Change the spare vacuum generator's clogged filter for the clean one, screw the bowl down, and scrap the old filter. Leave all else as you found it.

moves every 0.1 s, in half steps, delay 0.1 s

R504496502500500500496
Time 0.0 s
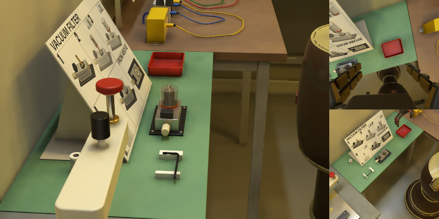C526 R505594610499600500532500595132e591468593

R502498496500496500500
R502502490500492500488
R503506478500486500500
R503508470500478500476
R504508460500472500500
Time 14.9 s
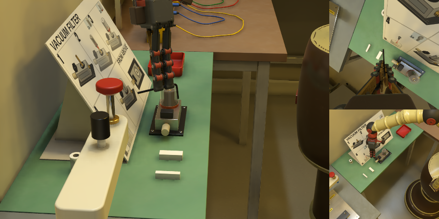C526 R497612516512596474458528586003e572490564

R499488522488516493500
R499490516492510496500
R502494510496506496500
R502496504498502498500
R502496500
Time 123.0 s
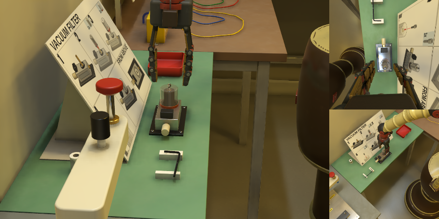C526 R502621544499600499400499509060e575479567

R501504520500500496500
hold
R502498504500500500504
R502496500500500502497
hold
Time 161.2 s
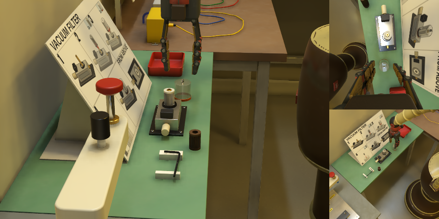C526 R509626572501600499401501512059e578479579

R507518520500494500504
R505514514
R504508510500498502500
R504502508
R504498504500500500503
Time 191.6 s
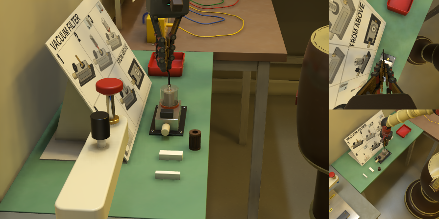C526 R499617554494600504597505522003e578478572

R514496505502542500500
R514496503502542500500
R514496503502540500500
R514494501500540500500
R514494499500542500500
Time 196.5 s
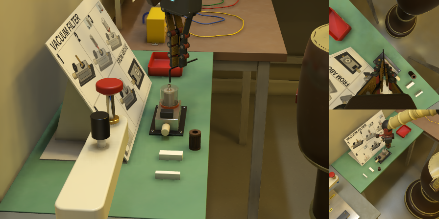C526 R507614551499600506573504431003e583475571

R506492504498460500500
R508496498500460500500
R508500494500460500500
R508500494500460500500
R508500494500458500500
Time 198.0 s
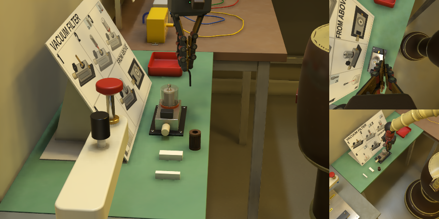C526 R512615547495600502595504530003e587473570

R508500492500458500500
R508502490500460500500
R509504486500460500500
R509506484500460500500
R509506482498460500500
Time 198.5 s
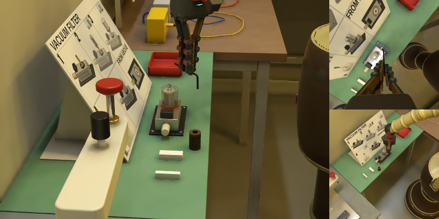C526 R513617544495600501579503561003e586474569

R507504482498460500500
R509504484500460500500
R509504484500460500500
R509506484500460500500
R507506482498458500500
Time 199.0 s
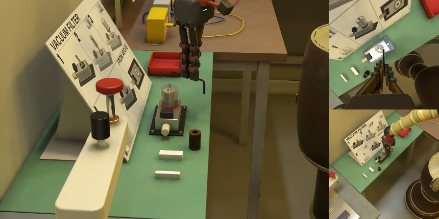C526 R515619540495600499553503585003e586475567

R507506484498458502500
R509508484500460502500
R509512486500460502500
R507522486502462504500
R505532488502464508500
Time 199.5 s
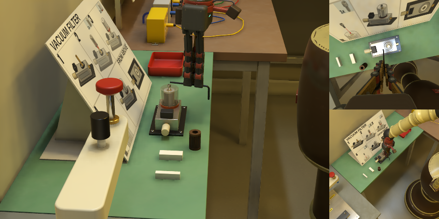C526 R516622536495600497520504598003e584476565

R506536492500476508500
R506536498500488504500
R504534502500496502500
R502534502
R502530500
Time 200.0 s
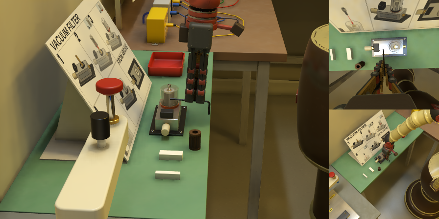C526 R516632535492600497508504600003e580481563

R504524500
R504516500
R502510502
hold
hold
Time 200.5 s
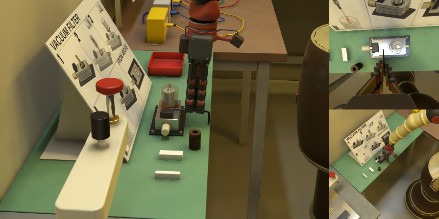C526 R516637535492600497508504600003e577483561

hold
R502496500
R500496500
R498498502
hold
R498498504
R498498502
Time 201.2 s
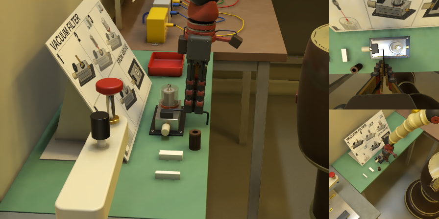C526 R516638535492600497509504600003e577483561

hold
R500500500
R500500502
R502500502
hold
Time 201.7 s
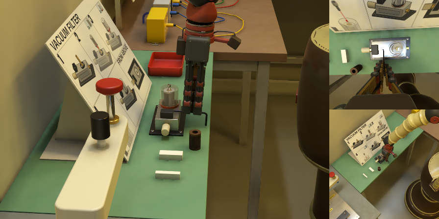C526 R515638535492600497508504600003e576484561

hold
hold
hold
R504500500
hold
hold
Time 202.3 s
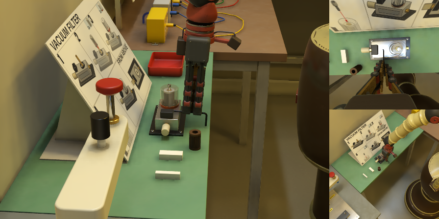C526 R515638535491600497509504600003e576484561

R502502500
hold
R502504500
R502506500500500498514
R502506500500500498503
hold
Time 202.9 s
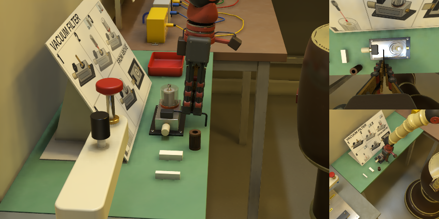C526 R515638535491600497509504600003e575485561

R502504502
R504498502
R504498502
R504500500
R502502500
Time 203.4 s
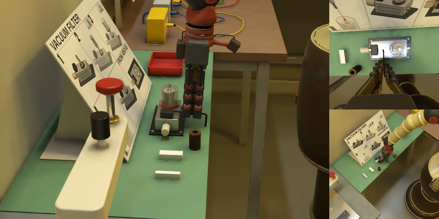C526 R515640535492600497509504600008e575485561

hold
hold
hold
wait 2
R502498500500500502492
hold
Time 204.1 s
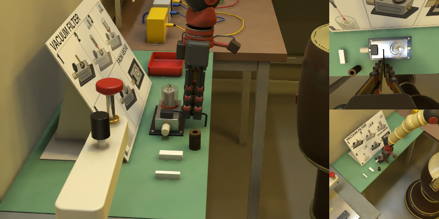C526 R515641535492600497509504600008e574486560

hold
hold
hold
hold
hold
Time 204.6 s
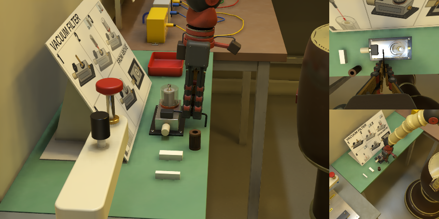C526 R515641535491600497509504600003e575486560

hold
hold
hold
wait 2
R502490502
R502484500
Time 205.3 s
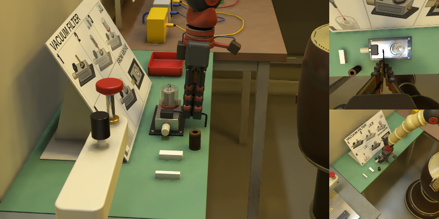C526 R515641535491600497509504600002e575485560

R502476500
R504472500
R502464498498494498500
R500460496500488496500
R496462492500472492500
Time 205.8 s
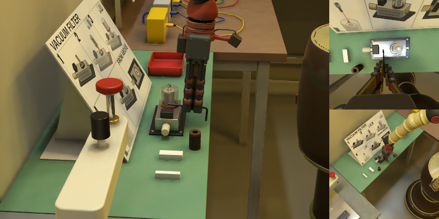C526 R515635534492600496506504600002e578482562

R494468490501456488500
R493470488501446486500
R495470488501444488500
R500472490500444492500
R502474492500444498500
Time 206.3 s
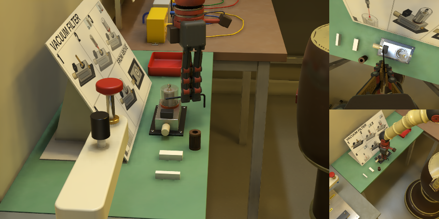C526 R513627532503600496467504594002e577481562

R504474492500444500500
R504472492500444500500
R502472492500442500500
R502474492500442500500
R502478496500444500500
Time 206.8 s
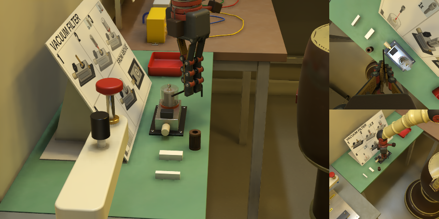C526 R513621530505600498426505567002e579480561

R504482502500444500500
R506486506500444500500
R506488506500444500500
R504486506500444500500
R504486506500444500500
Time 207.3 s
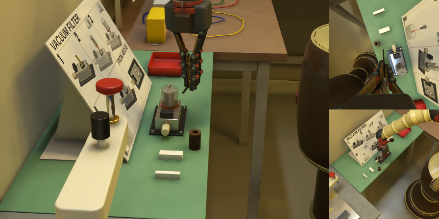C526 R514618530505600501403505525002e581478561

R504486508500444500500
R506488508500442500500
R501490512500442500500
R499492514500444500500
R499496520500444500500
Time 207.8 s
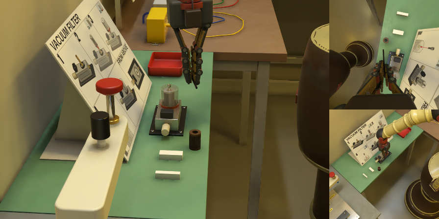C526 R513616532504600503403505475002e582477562

R499496522500444500500
R501498524500444500500
R499496522500444502500
R499498522500442502500
R497496520500442500500
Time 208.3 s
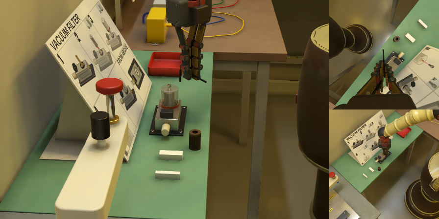C526 R512616537502600505426505433002e583476564

R497498522500444500500
R493500524500444500500
R493502526500444500500
R493502524500448500500
R497502516500468500500
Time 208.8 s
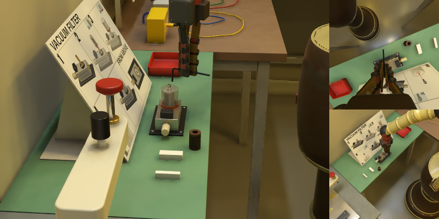C526 R510617543500600505467505406002e583476566

R500502508
R502502502500498502500
hold
hold
R502496500500500500500
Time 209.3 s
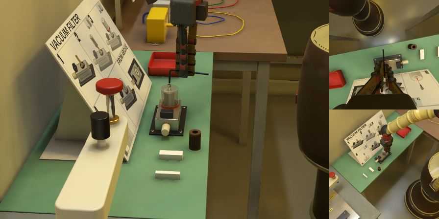C526 R509618544499600505477505403002e582476567

hold
hold
R502498500
R502500500
R502502500
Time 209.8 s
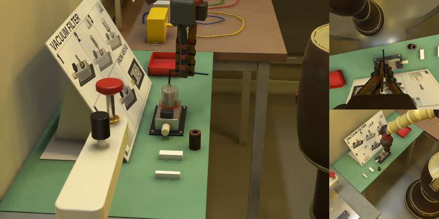C526 R509618544499600505477505403002e582477566

hold
R504498502
hold
hold
hold
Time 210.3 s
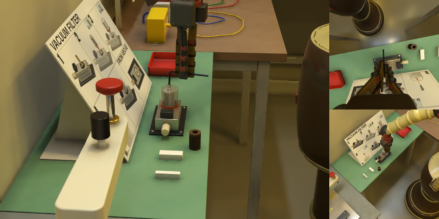C526 R509619544499600505477505403002e582477566

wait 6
R502498502
hold
R504500502
hold
R504500500
hold
hold
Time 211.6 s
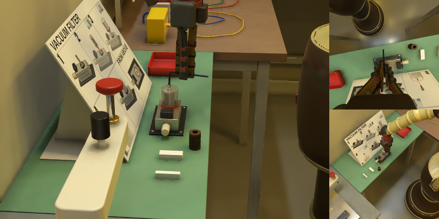C526 R509619544499600505477505403002e582477566

hold
R504498500500504500500
R502496498500512500500
R502496496500520498500
R500496494500526498500
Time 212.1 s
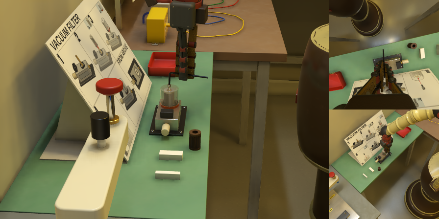C526 R509620543500600505470505405002e581477566

R498498492500532500500
R498498492500536500500
R496496490498540500500
R496496490498542500500
R496496490500542500500
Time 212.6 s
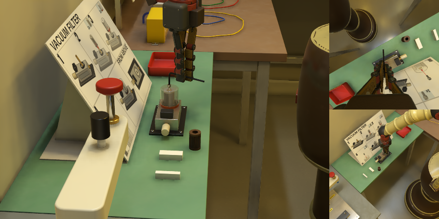C526 R508620541502600505442505419002e579478565

R496496490500540500500
R494496490500540500500
R494496492498540500500
R494496492498542500500
R494496494500542502500
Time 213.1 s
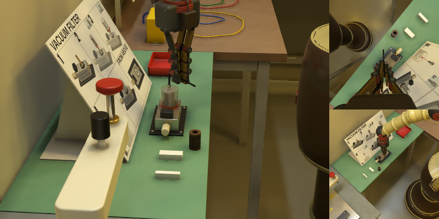C526 R506620539503600504417505444002e577480563

R492496494500540500500
R492496494500540500500
R492496496498542500500
R492498496498542500500
R490496498498540500500
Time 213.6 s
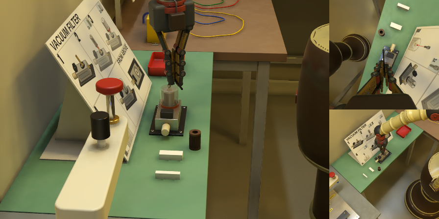C526 R503620537504600503403505477002e575481563

R490496498500540500500
R490496498500542500500
R490496500498542500500
R490496502498542502500
R490496502498540502500
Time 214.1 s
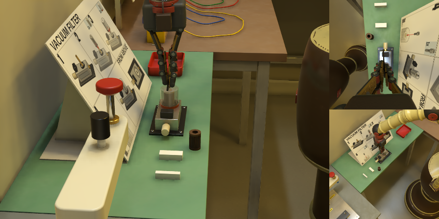C526 R500620537505600501401505512002e572483563

R490496504500540500500
R490496504500540500500
R490496506500542500500
R490496506498542502500
R492494508498542502500
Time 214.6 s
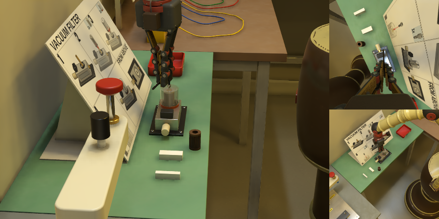C526 R497620538505600500411505546002e570484564

R492496508500540502500
R492496508500540500500
R492496508500540500500
R494496510500540500500
R494496510500540502500
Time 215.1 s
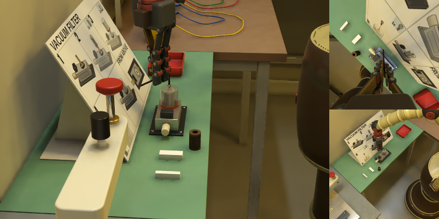C526 R495620540505600498433505574002e569484565

R495496512500542502500
R495496512500542500500
R495496512500542500500
R497496512500540500500
R499494514500540502500
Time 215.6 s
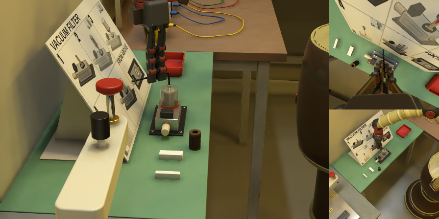C526 R493620542504600497463504593002e568484567

R499494514500540502500
R499496514500542500500
R501496514500542498500
R501496514500540500500
R503496514500540500500
